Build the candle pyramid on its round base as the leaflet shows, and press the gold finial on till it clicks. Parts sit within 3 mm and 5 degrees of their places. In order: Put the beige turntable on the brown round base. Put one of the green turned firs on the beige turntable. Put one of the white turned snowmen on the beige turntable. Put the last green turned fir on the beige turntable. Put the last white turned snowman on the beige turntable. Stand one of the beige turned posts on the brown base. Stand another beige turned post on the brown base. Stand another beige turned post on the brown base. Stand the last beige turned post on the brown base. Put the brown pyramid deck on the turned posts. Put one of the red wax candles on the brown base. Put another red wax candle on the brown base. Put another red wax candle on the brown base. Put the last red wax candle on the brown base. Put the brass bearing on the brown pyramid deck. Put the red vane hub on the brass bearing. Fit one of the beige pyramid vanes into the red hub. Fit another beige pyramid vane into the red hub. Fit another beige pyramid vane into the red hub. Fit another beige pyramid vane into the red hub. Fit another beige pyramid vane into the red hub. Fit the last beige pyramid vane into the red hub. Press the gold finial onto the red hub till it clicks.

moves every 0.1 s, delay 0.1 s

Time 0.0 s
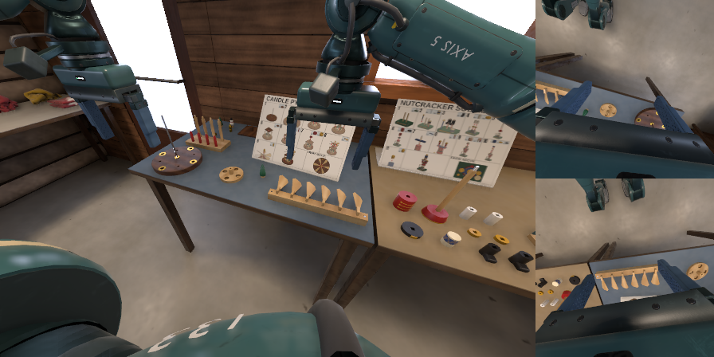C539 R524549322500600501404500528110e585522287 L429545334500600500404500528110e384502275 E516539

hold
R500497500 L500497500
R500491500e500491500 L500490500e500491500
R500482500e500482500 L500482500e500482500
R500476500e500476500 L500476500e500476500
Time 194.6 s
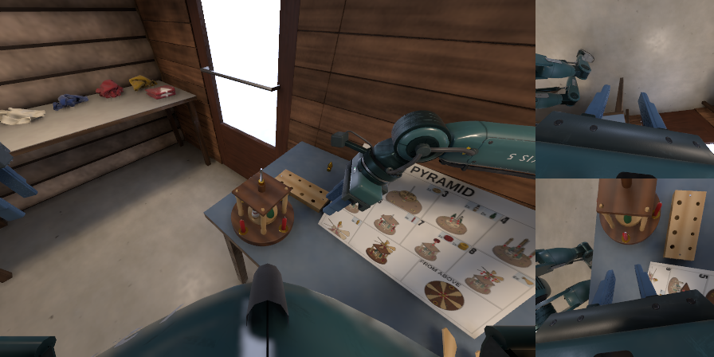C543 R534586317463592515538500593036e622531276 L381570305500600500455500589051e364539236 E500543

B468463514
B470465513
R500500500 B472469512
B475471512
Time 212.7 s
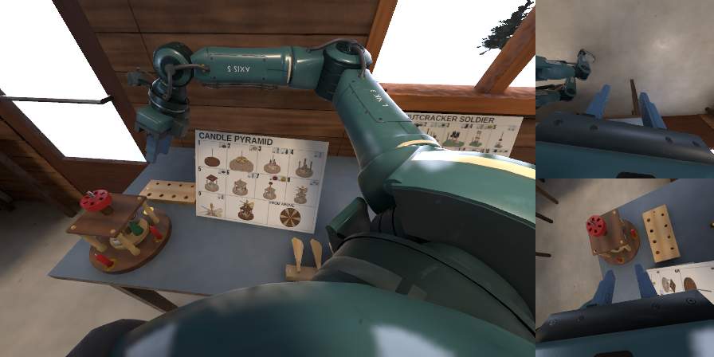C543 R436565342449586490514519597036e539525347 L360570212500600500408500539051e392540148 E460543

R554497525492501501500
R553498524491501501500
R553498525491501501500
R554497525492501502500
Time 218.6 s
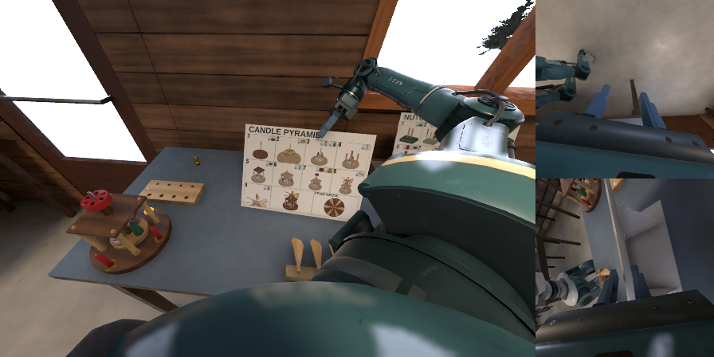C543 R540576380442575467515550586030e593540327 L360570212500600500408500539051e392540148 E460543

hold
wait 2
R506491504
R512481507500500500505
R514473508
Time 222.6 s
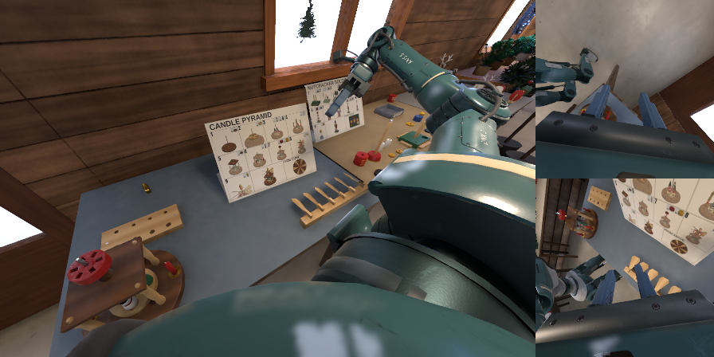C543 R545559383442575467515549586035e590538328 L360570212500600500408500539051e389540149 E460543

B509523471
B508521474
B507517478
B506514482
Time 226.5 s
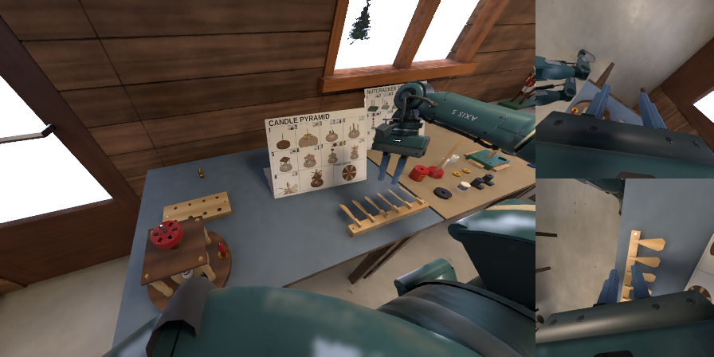C543 R582592341501595468426522563023e619541292 L363570261500600500427500568051e370540189 E480543

R490522492509464504500
R490523492508464505500
R489525492507465506500
R488527491507466507500
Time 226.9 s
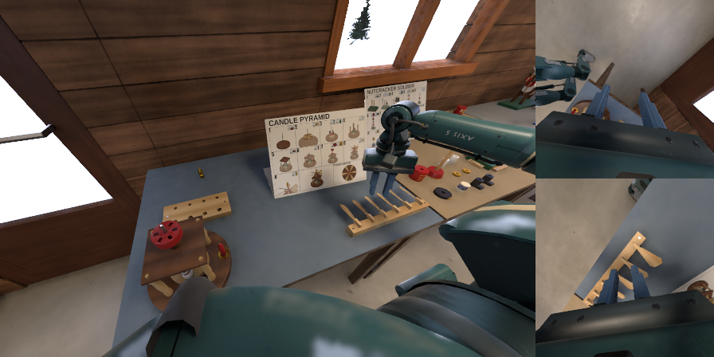C543 R578602337508598483402512519023e621542288 L363570261500600500427500568051e370540189 E480543

R487529491506467507500
R489530492504472506500
R491531493503477506500
R495527495502486504500
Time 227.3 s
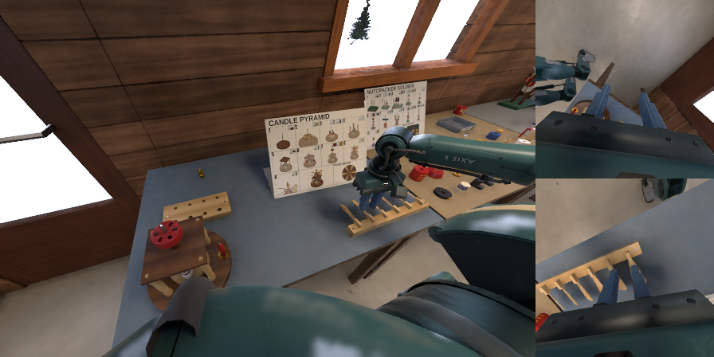C543 R573614334504600494403503475023e622542285 L363570261500600500427500568051e370540189 E480543

R499520497
R500511499500499500500
R500504500
hold
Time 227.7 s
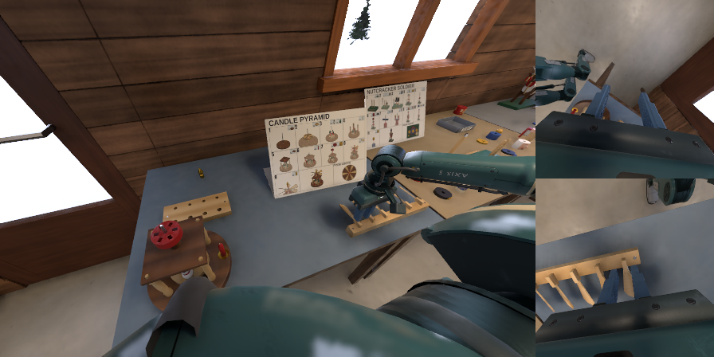C543 R572621333503600496406501467023e622543286 L363570261500600500427500568051e370540189 E480543

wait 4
R501499500
hold
hold
hold
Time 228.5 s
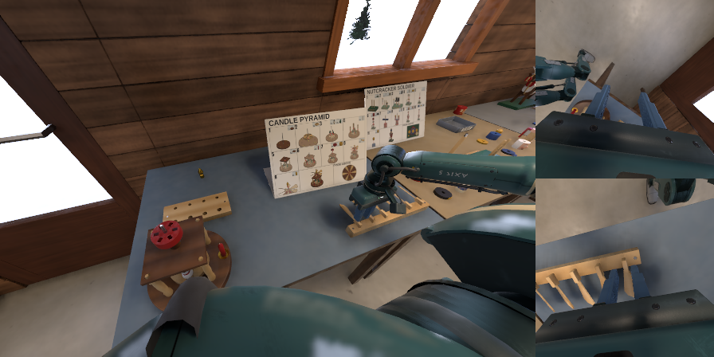C543 R572621333503600496406501467023e622542286 L363570261500600500427500568051e370540189 E480543

R500505500
R499509500501499501500
R499513499
R500514499
R501515499
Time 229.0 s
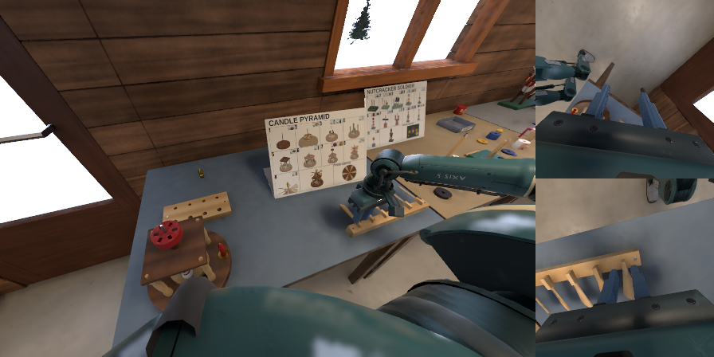C543 R572625333502600496406501466023e622543286 L363570261500600500427500568051e370540189 E480543

R501513499
R500508500
hold
R500500500
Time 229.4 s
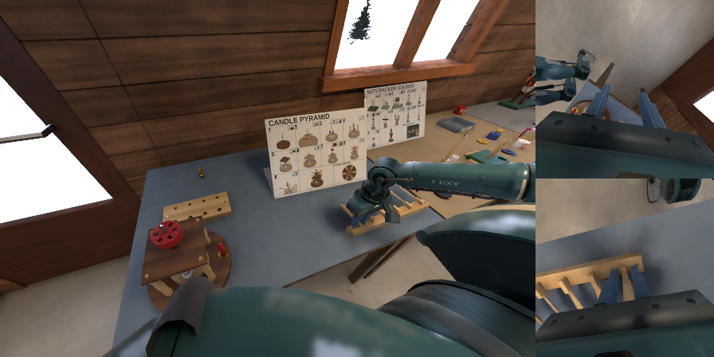C543 R572630333502600496406501466023e621544287 L363570261500600500427500568051e370540189 E480543

R500500500500500500485
R500500500
hold
hold
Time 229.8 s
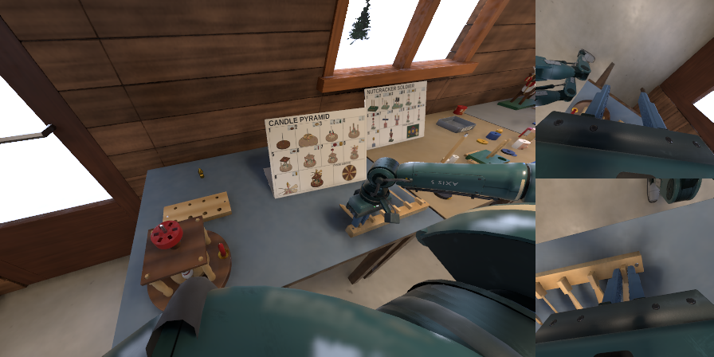C543 R572630332502600496406501466009e621544287 L363570261500600500427500568051e370540189 E480543

hold
R500500500500500500497
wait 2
R500493500
R500486500
R499481500
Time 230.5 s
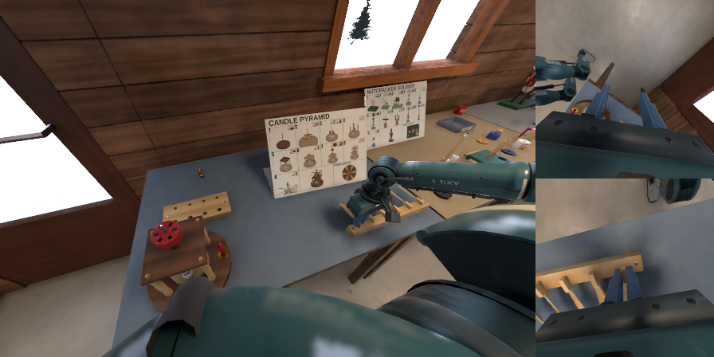C543 R572627333502600496406501466008e621543286 L363570261500600500427500568051e370540189 E480543

R495479499500502500500
R483473496500505500500
R470469493500508500500
R459470490501511500500
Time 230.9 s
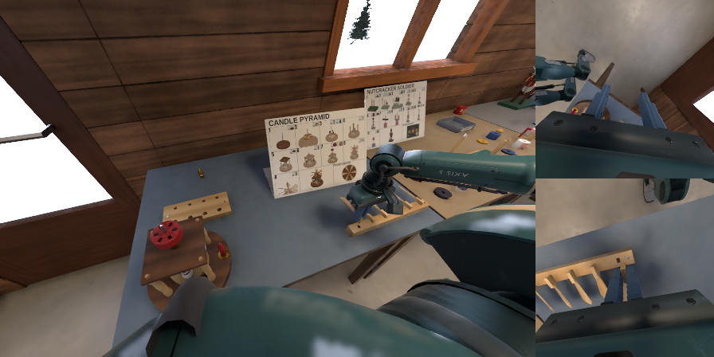C543 R565616331502600497404501472008e621543287 L363570261500600500427500568051e370540190 E480543

R453474489501514500500
R450478488500516500500
R450480489500517500500
R450481488500519501500e474503536
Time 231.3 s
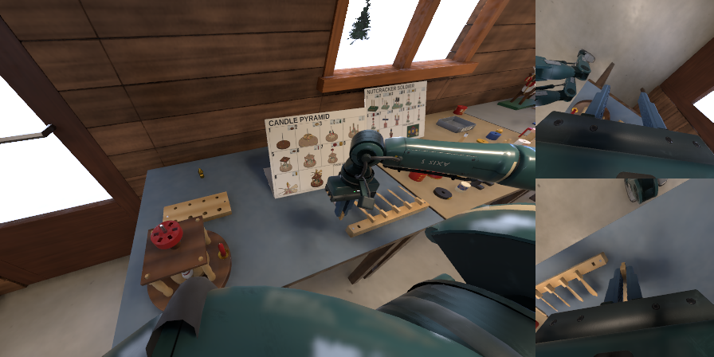C543 R545606326501600497400501494008e614546299 L363570261500600500427500568051e370540189 E480543

R451481489501520501500
R452481488501521500500
R453482489500521500500
R453482489500522501500
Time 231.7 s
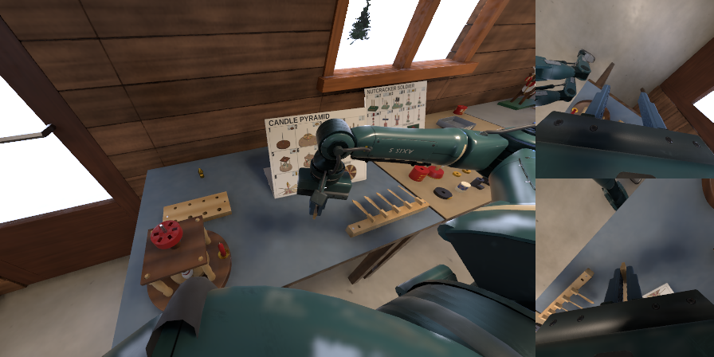C543 R525598321500600498403501524008e600546315 L363570261500600500427500568051e370540190 E480543

R452481489501522501500
R453482489501522500500
R453482489501522500500
R454482489501522500500
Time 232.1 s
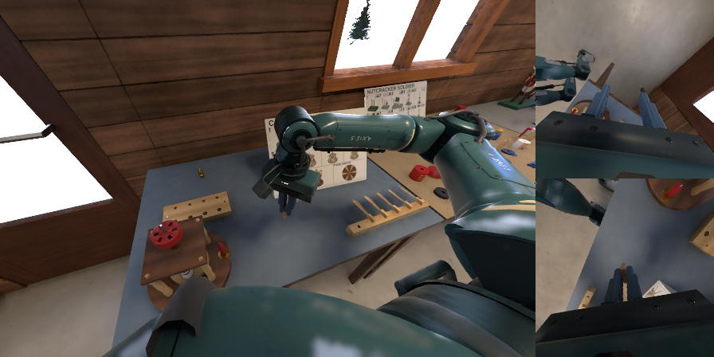C543 R505590316500600499415500553008e579545327 L363570261500600500427500568051e370540190 E480543

R453481488500521501500e450486516
R452481488500521501500e448485512
R452481488501521500500
R452480488501519500500
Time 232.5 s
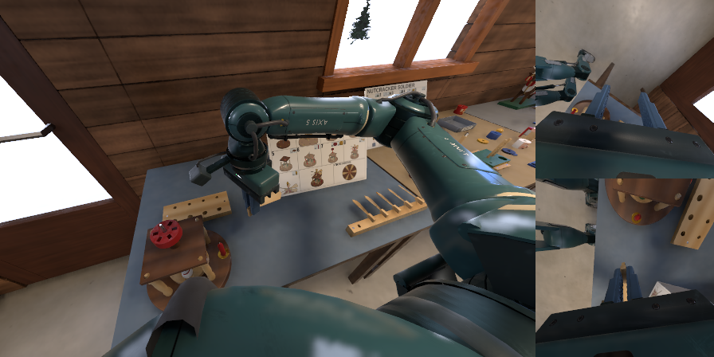C543 R485582311500600500436500576008e557539332 L363570261500600500427500568051e370540190 E480543

R451481488500518500500
R450481488500517500500
R450483488501515500500
R453488489501512501500
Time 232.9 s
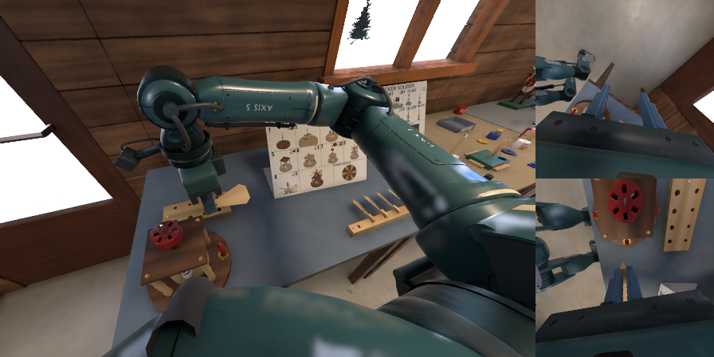C543 R464574306501600500456500590008e533533330 L363570261500600500427500568051e370540189 E480543

R457495490500510501500
R470506493500506500500
R483515496501503500500
R494517499
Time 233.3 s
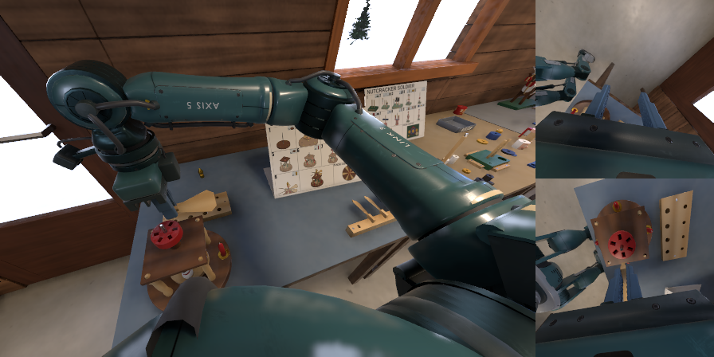C543 R451575302501600501466499594008e521532326 L363570261500600500427500568051e370540190 E480543

R499515500500501501500
R500509500
hold
hold
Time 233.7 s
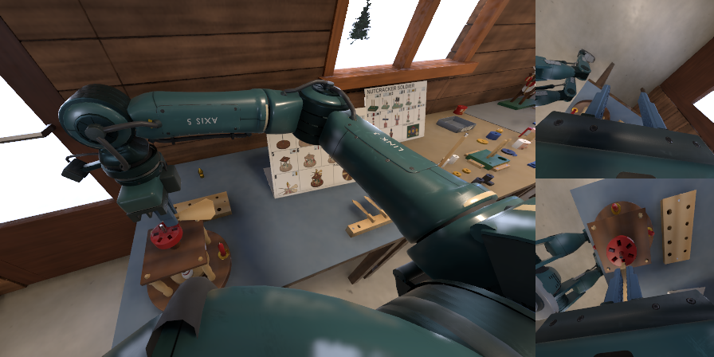C543 R450579302500600501467499594008e521535326 L363570261500600500427500568051e370540190 E480543

hold
R501503500
R501506500
R501507500500501500500
R501506500
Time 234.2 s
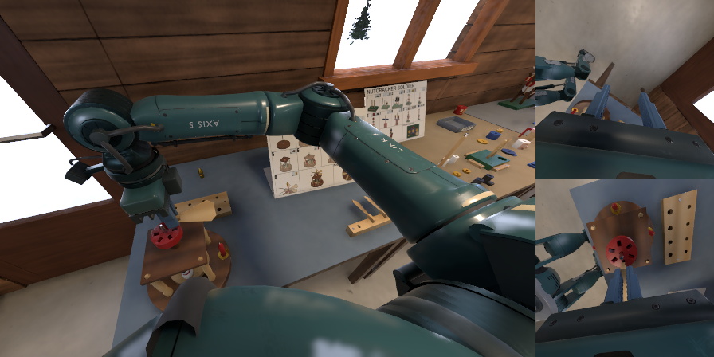C543 R450581302500600501467499594008e521536326 L363570261500600500427500568051e370540189 E480543

R500505500500501500500
R500504500
R500504500
R500505500
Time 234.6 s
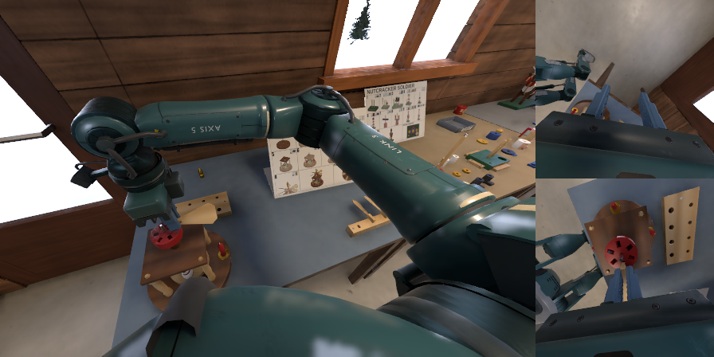C543 R450583302500600501468499595008e521537326 L363570261500600500427500568051e370540190 E480543

R500506500
R500506500500499500500
R500506500
R500505500
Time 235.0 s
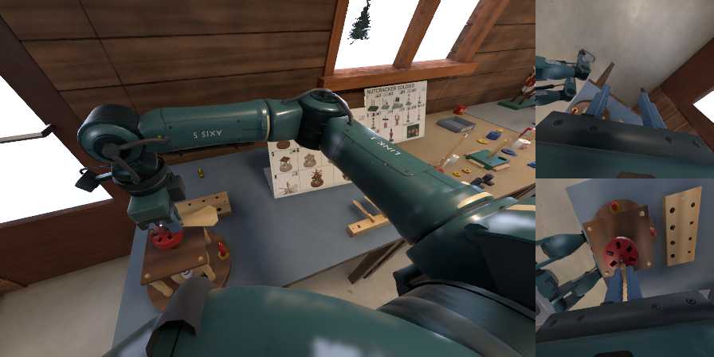C543 R450586302500600501467499594008e521538326 L363570261500600500427500568051e370540189 E480543

R500503500
hold
hold
hold
R500501500500499500504
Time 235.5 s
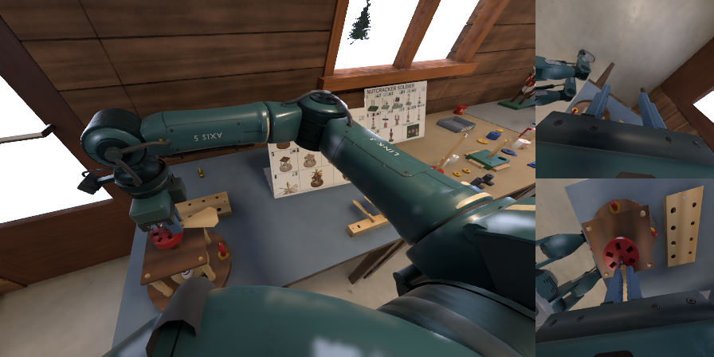C543 R450586302500600501467499594008e521538326 L363570261500600500427500568051e370540190 E480543

hold
hold
hold
R500489500
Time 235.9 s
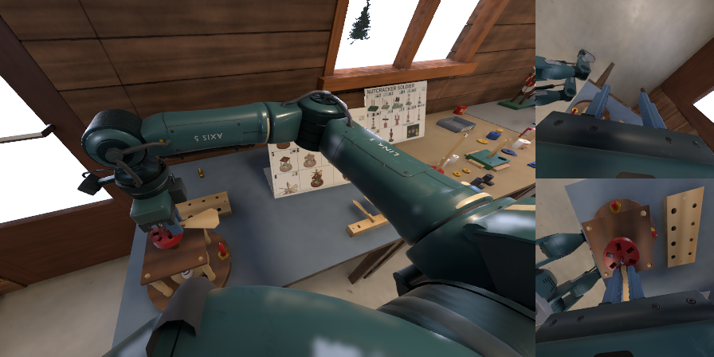C543 R450586302500600501466499594012e521538326 L363570261500600500427500568051e370540190 E480543

R501478500500501500510
R510474500500502500500
R522479501500504500500
R539490502500508499500
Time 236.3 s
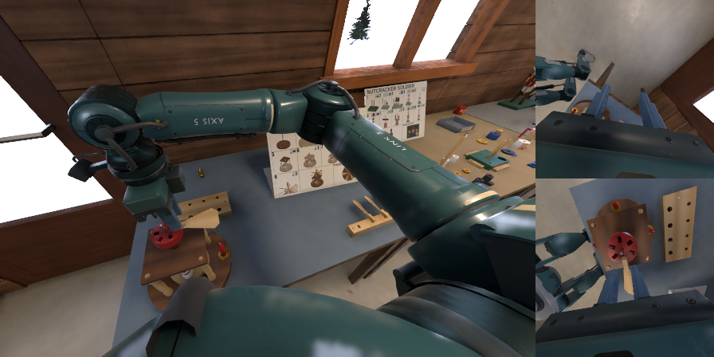C543 R455577302500600501469499595022e525534328 L363570261500600500427500568051e370540190 E480543

R551501503500511499500
R558509503500513499500
R558513502500515499500
R558515502500517499500
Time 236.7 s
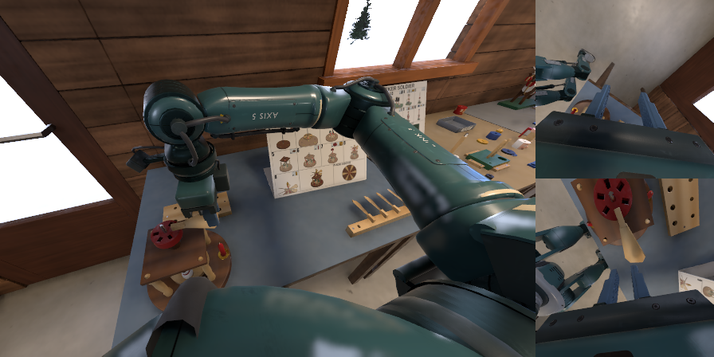C543 R478580303501600501488499599022e546536332 L363570261500600500427500568051e370540189 E480543

R556516502500518499500
R555516503500519499500
R554515503500520499500
R554514504499521499500
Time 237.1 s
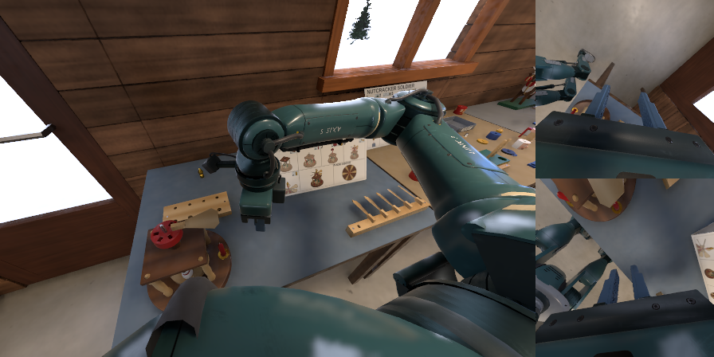C543 R501586305501600501515498599022e571540330 L363570261500600500427500568051e370540189 E480543

R554514506499521498500
R553515510500521498500
R552515512500521499500
R551514515500522499500e557500458
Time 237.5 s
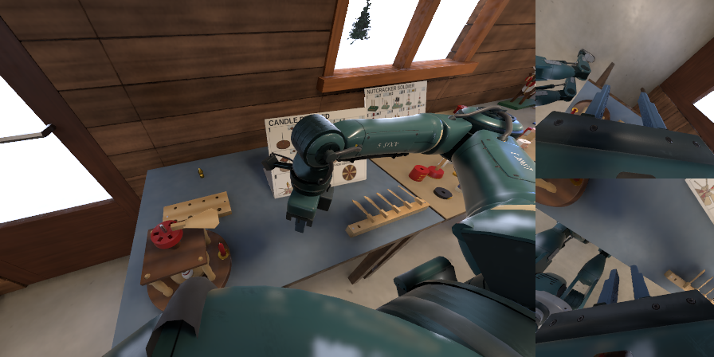C543 R524592309502600500545499589022e597543317 L363570261500600500427500568051e370540189 E480543

R550514517500521499500
R549514520500520499500
R550514523499521499500
R549514525500520499500
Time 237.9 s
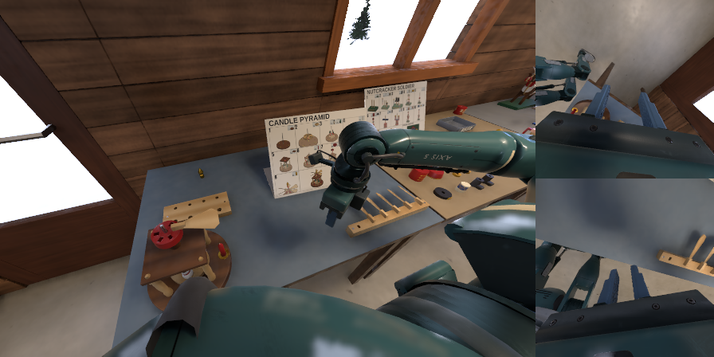C543 R544598317502600498570500571022e615543298 L363570261500600500427500568051e370540189 E480543

R549514524500519499500
R550515524500518499500
R550515525500517499500
R550517525500516499500
